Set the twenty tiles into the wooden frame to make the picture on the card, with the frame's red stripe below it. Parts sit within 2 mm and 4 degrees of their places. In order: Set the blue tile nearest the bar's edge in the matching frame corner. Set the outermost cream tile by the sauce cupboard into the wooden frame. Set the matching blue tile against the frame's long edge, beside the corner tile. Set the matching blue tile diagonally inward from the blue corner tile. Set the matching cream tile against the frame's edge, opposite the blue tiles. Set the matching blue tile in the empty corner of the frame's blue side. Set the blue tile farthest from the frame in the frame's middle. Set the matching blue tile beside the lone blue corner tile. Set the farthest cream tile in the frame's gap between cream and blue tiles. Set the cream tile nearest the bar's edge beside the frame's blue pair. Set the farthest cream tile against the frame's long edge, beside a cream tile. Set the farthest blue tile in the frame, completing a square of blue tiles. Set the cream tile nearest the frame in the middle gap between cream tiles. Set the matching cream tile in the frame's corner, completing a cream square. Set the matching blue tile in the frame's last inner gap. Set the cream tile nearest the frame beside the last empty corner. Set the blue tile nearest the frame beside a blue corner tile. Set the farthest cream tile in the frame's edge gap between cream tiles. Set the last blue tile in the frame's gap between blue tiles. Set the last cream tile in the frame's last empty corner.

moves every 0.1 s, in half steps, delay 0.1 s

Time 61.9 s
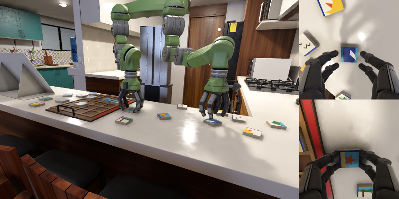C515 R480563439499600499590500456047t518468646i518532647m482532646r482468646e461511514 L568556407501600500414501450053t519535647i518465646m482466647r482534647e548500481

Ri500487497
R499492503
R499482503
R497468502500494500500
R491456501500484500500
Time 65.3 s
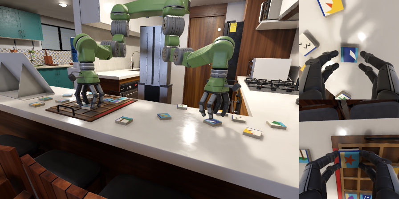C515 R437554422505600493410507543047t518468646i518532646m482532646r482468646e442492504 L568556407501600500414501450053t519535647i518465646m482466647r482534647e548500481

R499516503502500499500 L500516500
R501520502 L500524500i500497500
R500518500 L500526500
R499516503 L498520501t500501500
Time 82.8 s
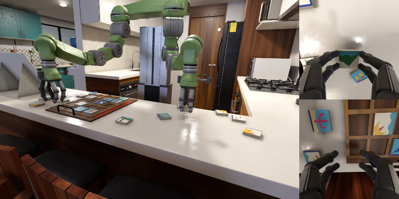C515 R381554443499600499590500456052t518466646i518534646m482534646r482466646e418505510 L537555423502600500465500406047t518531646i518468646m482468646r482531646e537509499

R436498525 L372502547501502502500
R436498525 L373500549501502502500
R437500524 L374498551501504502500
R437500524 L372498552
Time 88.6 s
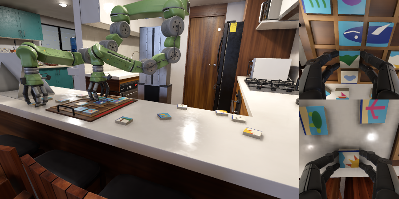C515 R355562452499600499590500456050t518467646i518533646m482533646r482467646e405502513 L428561480500600501457501410051t518534647i518467646m482467646r482534646e500516508

R515452498500482500500t500509498i500486497m500486497r500514497 L504484500500498500500
R523462495500466500500 L517474494500490500500
R531480493500452500500m500488498 L535468484499476498500m500499500
R537492492500442500500 L567476464499452498500i500499501
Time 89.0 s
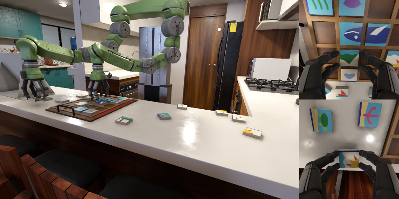C515 R358554451500600498596500472047t518468646i518532646m482532646r482468646e406501513 L430557479500600501461501408051t518534646i518467646m482467646r482534646e501515508

R540494490501438502500e510502497 L593488446502430499500e555500495
R542498489501436502500 L612496437502416499500t500501500
R540498490500436500500 L615498435501412497500
R539498491500438500500 L618500436501410497500
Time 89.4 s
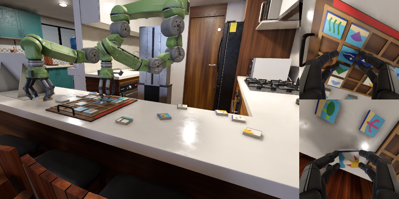C515 R366554449500600498599501516047t518468646i518532646m482532646r482468646e411502512 L449555468499600501510501400053t518534646i518466647m482466646r482534646e514516507

R536496490500438500500 L619498435499408498500
R538498489500436500500 L623500433499408498500
R539498488500436500500 L623500433501408497500
R539498491500438500500 L623500433501410497500
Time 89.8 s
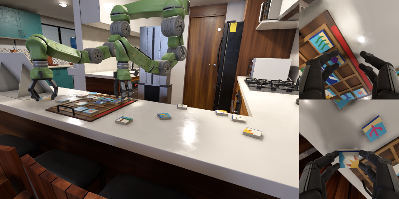C515 R374554446500600499581500558047t518468646i518532646m482532646r482468646e415502512 L473554454499600501568502426053t518535646i518466647m482466646r482534646e524519508

R539496491500438500500 L622502431501410497500
R539496491500436500500 L620502432501408497500
R538498489500436500500 L619500435499408498500
R539500491500436500500 L619498435498408497500
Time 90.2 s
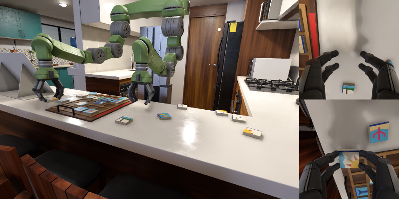C515 R381553444501600499548500588047t518468646i518532646m482532646r482468646e418502511 L497555440498600502598502482053t518535646i518466647m482466646r482534646e529520505

R539500491500438500500 L621500434498408497500
R537498492500438500500 L623498433501408497500
R535498493502436499500 L624494434499410498500
R537496492500436500500 L623494433499410498500
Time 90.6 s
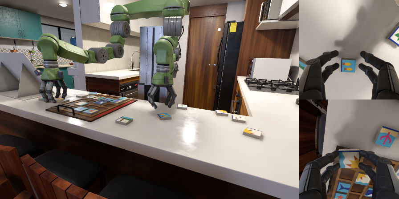C515 R389554442501600500505500600047t518468646i518532646m482532646r482468646e422501511 L522555426498600501589501545053t518535646i518466647m482466646r482534646e534519496

R539496491499436498500 L620496432499408498500
R539498491499438498500 L619496430499408498500
R537500492499438498500 L619496430499410498500
R537500492496436498500 L617498431499410498500
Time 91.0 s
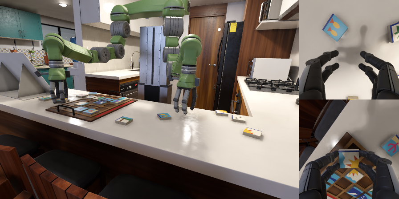C515 R397554439502600500460500592047t518468646i518532646m482532646r482468646e426500511 L547554412498600501545500590053t518535646i518466647m482466646r482534646e542519482

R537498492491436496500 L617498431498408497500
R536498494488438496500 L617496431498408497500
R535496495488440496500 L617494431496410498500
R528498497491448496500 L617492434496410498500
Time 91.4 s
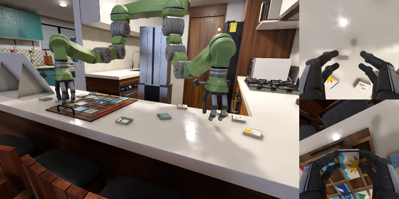C515 R404554437504600495424506565047t518468646i518532646m482532646r482468646e429502513 L571555398499600501482499598053t518535646i518466647m482466646r482534646e553514466

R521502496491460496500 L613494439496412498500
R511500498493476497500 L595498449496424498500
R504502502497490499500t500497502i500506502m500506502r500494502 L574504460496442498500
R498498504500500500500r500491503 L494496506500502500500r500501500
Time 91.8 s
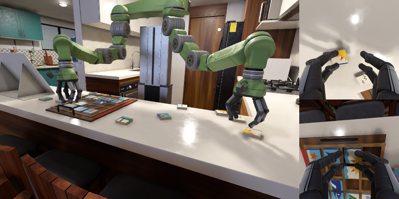C515 R408554436508599492410511543029t518476644i518520644m482521644r482480644e429502514 L592555386499600501432499573053t518535646i518466647m482466646r482534646e564499455

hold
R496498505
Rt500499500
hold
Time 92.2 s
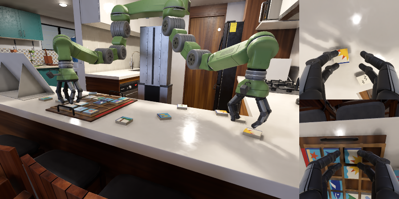C515 R408554436508599492411511544041t518472647i518528646m482529647r482471647e429502514 L590555387499600501436499577053t518535646i518466647m482466646r482535646e562503457

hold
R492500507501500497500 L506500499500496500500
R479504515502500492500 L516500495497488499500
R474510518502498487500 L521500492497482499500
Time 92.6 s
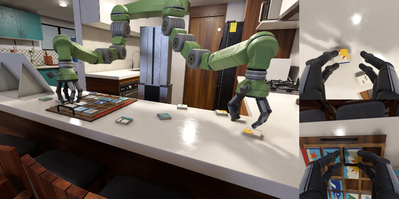C515 R407554436509599492411511544042t518471647i518528646m482529647r482471647e428502514 L591555386499600501435499576053t518535646i518466647m482466646r482535646e563502457

R482518513503498489500 L521502492497480499500
R490518506502500492500 L518502491496484498500
R499518503501500497500 L516504495497488499500
R503512501 L511500498499492498500
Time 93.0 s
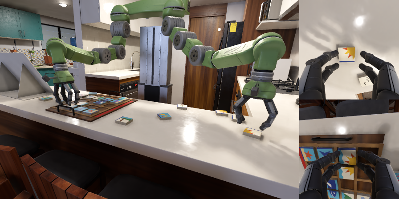C515 R404558438516599494412517544042t518471647i518528646m482529647r482471647e425502514 L595556384500600499426500567053t518535646i518466647m482466646r482535646e565498455

R507504500
R507498500
R505498501
R505500501
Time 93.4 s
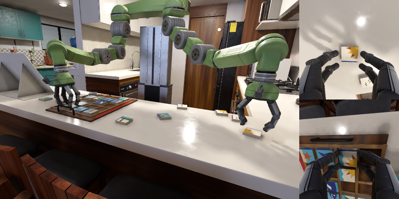C515 R406559438515599494411516543042t518471647i518528646m482529647r482471647e426503514 L596556384500600499424501565053t518535646i518466647m482466646r482535646e566497455

R507500500 L498498504
R507500500
R503498501
hold
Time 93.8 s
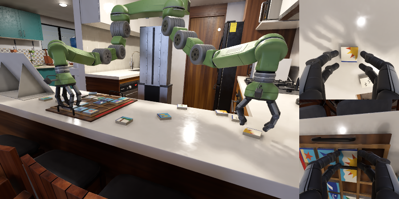C515 R407559437515599494411516543042t518471647i518529646m482529647r482471647e426503513 L596557384500600499424501565053t518535646i518466647m482466646r482535646e565497455

hold
Rm500499500
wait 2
R498500504 L497496507
R496500505 L495496508
hold
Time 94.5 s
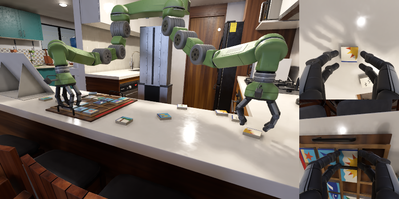C515 R407559437515599494411516543042t518471647i518529646m482529647r482471647e426503513 L596556384500600499424501565053t518535646i518466647m482466646r482535646e565498455

L498496504
hold
L499498503t500503500i500497500m500496500r500503500
L498506501i500496500
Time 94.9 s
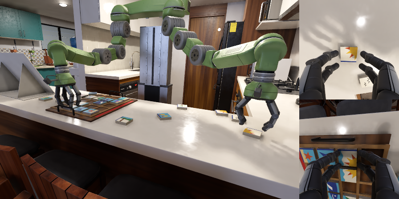C515 R406559437515599494411516543042t518471647i518529646m482529647r482471647e426503513 L596556384500600499424501565053t518535646i518466647m482466646r482535646e565498455

L497516499
L497524499
L498526501
L499520503498500501500
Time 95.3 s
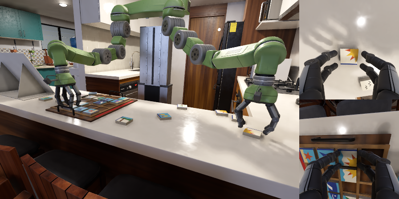C515 R406559437515599494411516543042t518471647i518529646m482529647r482471647e426503513 L596561383500600499424501565059t518538646i518462647m482462646r482537646e565497454

L498514504
L499506505
hold
L499498505
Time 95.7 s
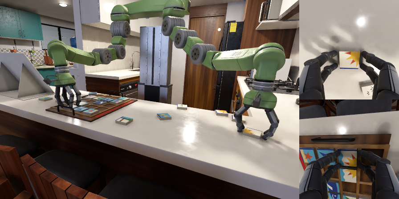C515 R406559437515599494411516543042t518471647i518529646m482529647r482471647e426503513 L596563383500600499424501565059t518538646i518462647m482462646r482537646e565497454

hold
hold
hold
R499496503t500494500i500506500m500507500r500494500 Lt500495500i500505500m500505500r500495500
R499492503t500491500i500509500m500512500r500491500 L499494505
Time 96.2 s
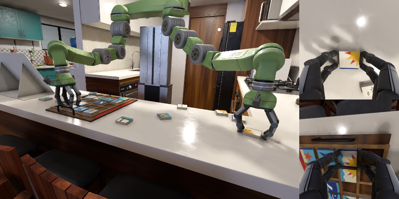C515 R406559437515599494411516543045t518470647i518530646m482530647r482470647e426503513 L596564383500600499424501565058t518537646i518463647m482463646r482537646e565497454

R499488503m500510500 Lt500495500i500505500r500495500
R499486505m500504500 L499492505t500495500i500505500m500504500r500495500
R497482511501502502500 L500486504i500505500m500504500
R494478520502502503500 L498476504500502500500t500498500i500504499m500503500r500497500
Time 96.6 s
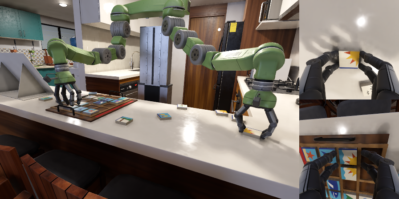C515 R406556438515599494412516544059t518462647i518537646m482538647r482463647e426502514 L596563383500600499424501565049t518532647i518467647m482467646r482532647e565498455

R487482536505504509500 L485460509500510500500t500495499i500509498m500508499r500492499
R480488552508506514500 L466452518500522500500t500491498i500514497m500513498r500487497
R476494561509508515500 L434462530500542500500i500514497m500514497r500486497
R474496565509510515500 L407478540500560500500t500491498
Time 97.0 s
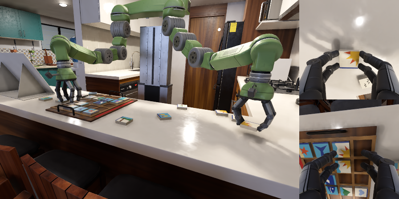C515 R403554447507600498412507548060t518462647i518538646m482538647r482463647e428503519 L590555386500600498435501576047t518532647i518468647m482468646r482531647e562504458

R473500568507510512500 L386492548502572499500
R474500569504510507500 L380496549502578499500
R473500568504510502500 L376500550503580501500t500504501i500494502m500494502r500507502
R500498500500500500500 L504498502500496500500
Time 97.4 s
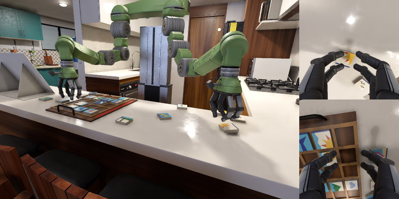C515 R397554460501600500416501554060t518462647i518538646m482538647r482463647e430506529 L566554395500600498483502598029t518524645i518479644m482479644r482521645e549516467

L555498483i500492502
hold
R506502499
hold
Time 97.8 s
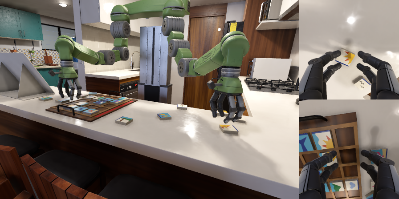C515 R399554456501600500415501553060t518462647i518538646m482538647r482463647e430505526 L573554392500600498467502594041t518529646i518472646m482472646r482529647e553514464

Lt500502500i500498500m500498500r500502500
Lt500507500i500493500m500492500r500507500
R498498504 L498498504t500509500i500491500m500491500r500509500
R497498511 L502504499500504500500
